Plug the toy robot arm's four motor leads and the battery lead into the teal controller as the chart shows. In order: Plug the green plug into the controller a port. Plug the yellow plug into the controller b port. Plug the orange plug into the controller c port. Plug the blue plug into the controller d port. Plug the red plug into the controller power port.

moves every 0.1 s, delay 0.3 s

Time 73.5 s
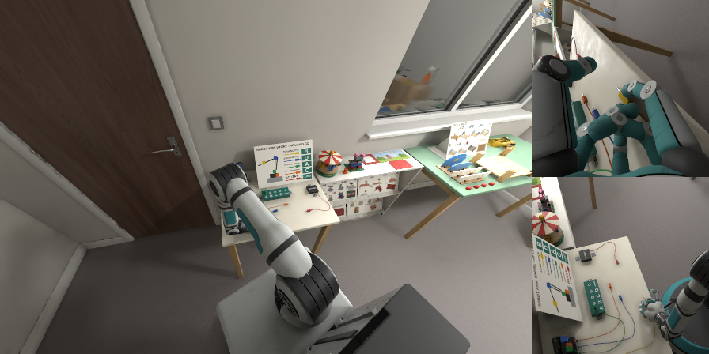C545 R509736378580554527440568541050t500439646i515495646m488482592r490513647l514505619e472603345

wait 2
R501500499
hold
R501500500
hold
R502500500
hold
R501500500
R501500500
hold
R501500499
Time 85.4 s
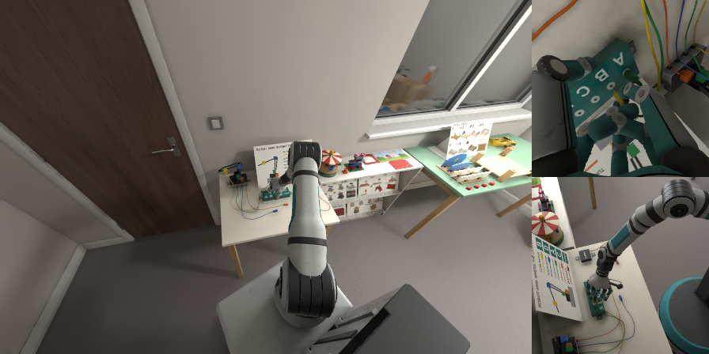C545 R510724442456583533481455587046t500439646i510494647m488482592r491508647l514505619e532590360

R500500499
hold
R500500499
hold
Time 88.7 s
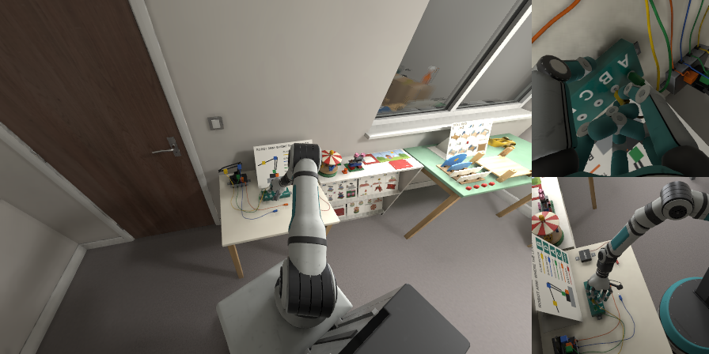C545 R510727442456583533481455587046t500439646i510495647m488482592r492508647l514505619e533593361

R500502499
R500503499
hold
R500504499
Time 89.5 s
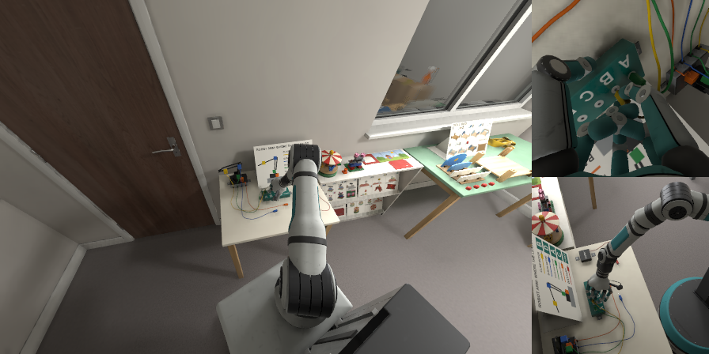C545 R510727442455583533481455587046t500439646i511495647m488482592r493508647l514505619e533594361

hold
hold
R500505499
hold
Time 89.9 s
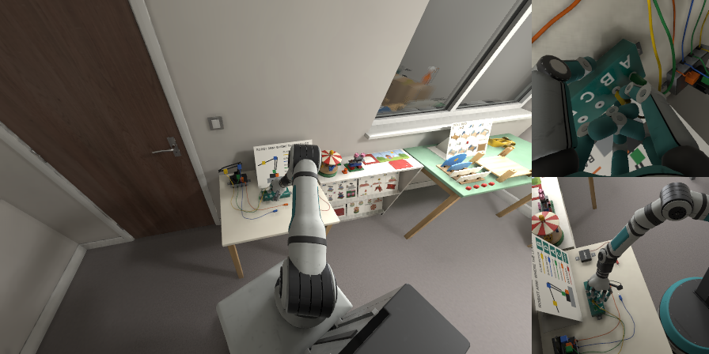C545 R510728442455583533481455587046t500439646i511495647m488482592r493508646l514505619e533594361

R500505499
hold
R500502499
hold
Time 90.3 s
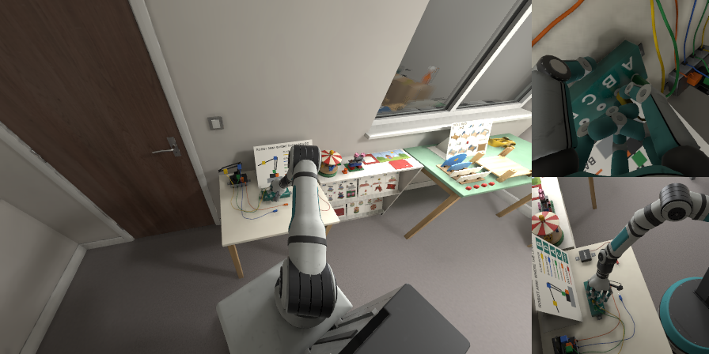C545 R510729442456583533481455587046t500439646i512495647m488482592r493507646l514505619e533595362

R500502499
hold
R500501499
hold
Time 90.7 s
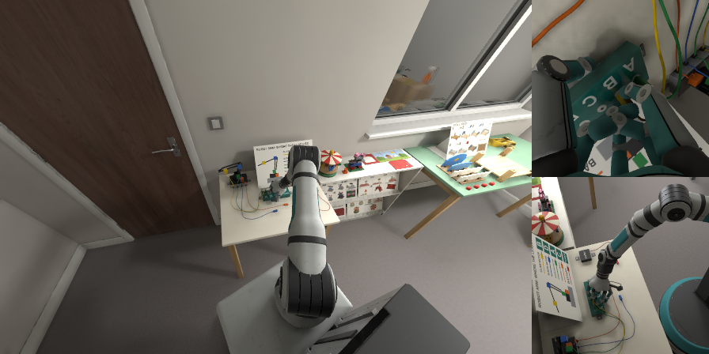C545 R510730442456583533481455587045t500439646i512495647m488482592r493507646l514505619e533595362

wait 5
R500500499
hold
R500499499
hold
R500499500
R500498500
hold
R500498499
hold
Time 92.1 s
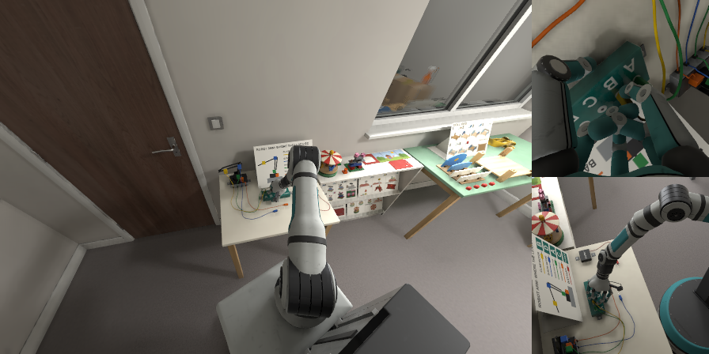C545 R510730442456583533481455587045t500439646i512495647m488482592r493507646l514505619e533595361

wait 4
Ri508497500r495507500
hold
Ri508498500
Ri506499500r495507500
Ri502500500r498505501
Ri500501500r500503501
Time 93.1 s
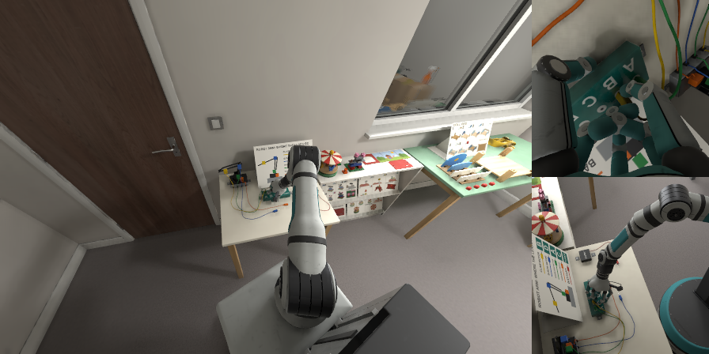C545 R510730442456583533481455587048t500439646i515493647m488482592r490510645l514505619e533595361

hold
hold
Rr501500500
hold
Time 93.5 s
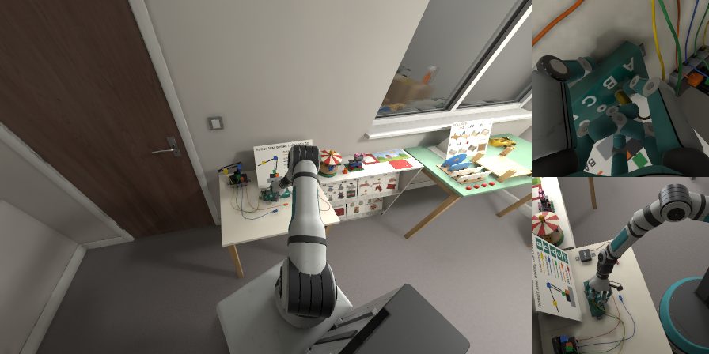C545 R510730442456583533481455587053t500439646i520493647m488482592r487516646l514505619e533595361

hold
R500498499
R501497498
R502495497
R503495497
R504494496
R505493495
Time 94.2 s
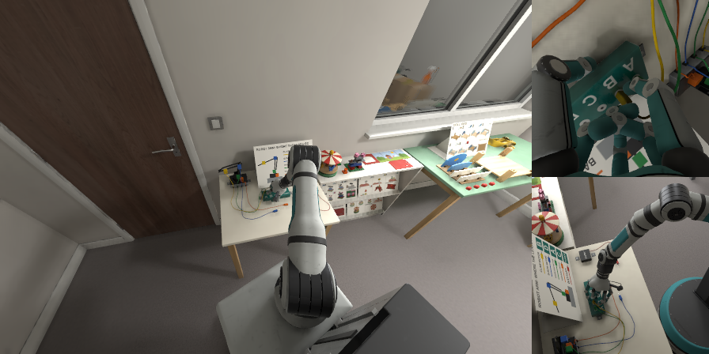C545 R511729441456583533481455587053t500439646i519493647m488482592r488517647l514505619e533595361

R506493495
R507493495
R507491494500500499500
R507491493500499498500
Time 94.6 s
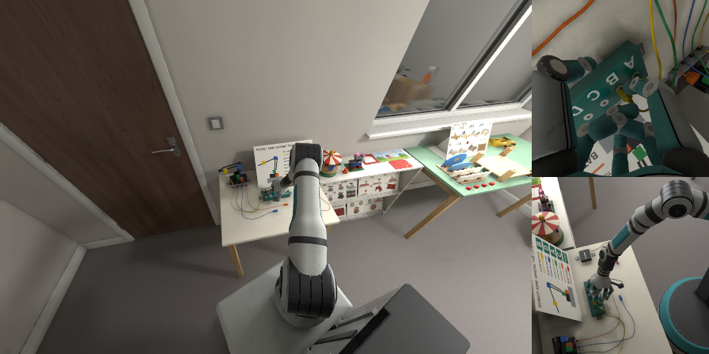C545 R512727440456583533481455587053t500439646i519493647m488482592r488517647l514505619e534592360

R507491492498497493500
R507491493497495487500
R507491493496494484500
R507492492496493484500
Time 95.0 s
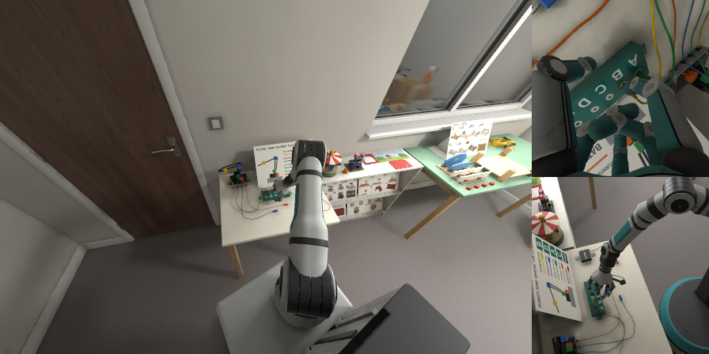C545 R516724437458585532479456587053t500439646i519493647m488482592r488517647l514505619e535588359

R507492492496493484500
R507493492496494484500
R507494492496494484500
R507495492496494484500
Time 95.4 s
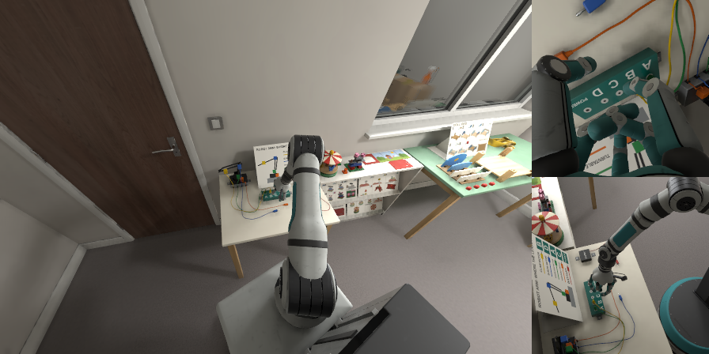C545 R519721434475594524461468587053t500439646i519493647m488482592r488517647l514505619e531582357

R507495492497494483500
R506496492497494483500
R505498491496494484500
R506499492496494484500
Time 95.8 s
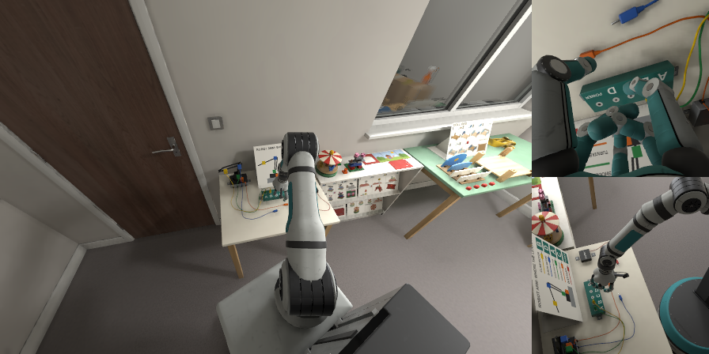C545 R523719431496598517448484584053t500439646i519493647m488482592r488517647l514505619e526579355

R505499492496494484500
R505500492496494484500
R505501493497494484500
R505502494497494484500
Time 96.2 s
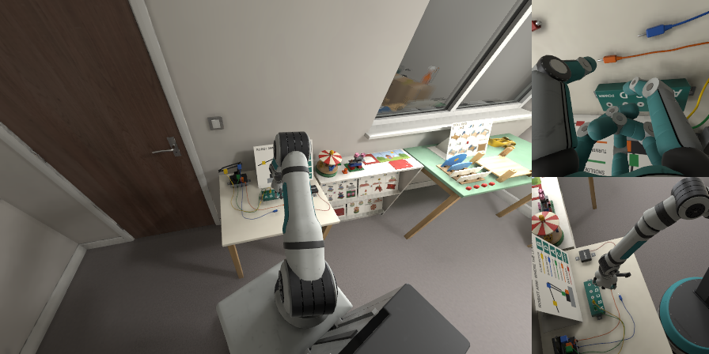C545 R527718428519597512438502578053t500439646i519493647m488482592r488517647l514505619e520578355

R504503494496494484500
R503504495496494484500
R503506495497494484500
R503507495497494484500
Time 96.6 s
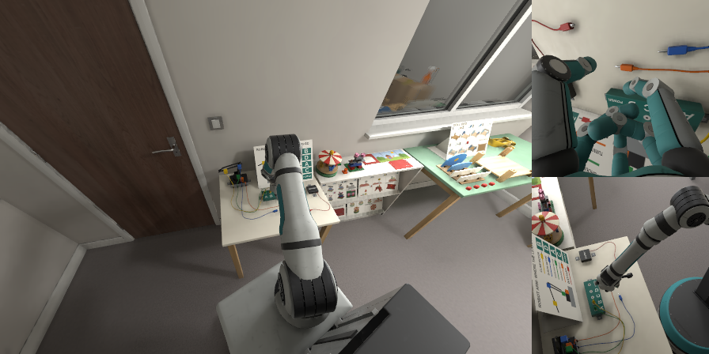C545 R529719425540591510434522572053t500439646i519493647m488482592r488517647l514505619e514581356

R503508495496494484500
R503508496496494484500
R502509497497493484500
R501510497497494484500
